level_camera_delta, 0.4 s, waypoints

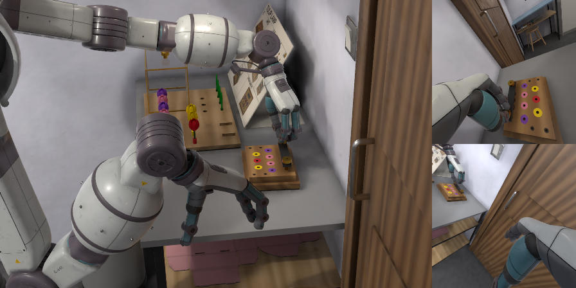R -16 810 1116, 0 100 0, 91 0 42, 119, tips 21 -13 152, 30 130 154, 6 130 155. L 154 978 1780, 1 100 0, -54 1 84, 2, tips 22 -50 150, 33 -71 153, 9 -74 154. Base. Camera 1068, -2 49 87, 100 3 0

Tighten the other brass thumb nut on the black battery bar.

R501500501500500500500 L501506500500519501498t500498499i499501500m500506497 B500500500
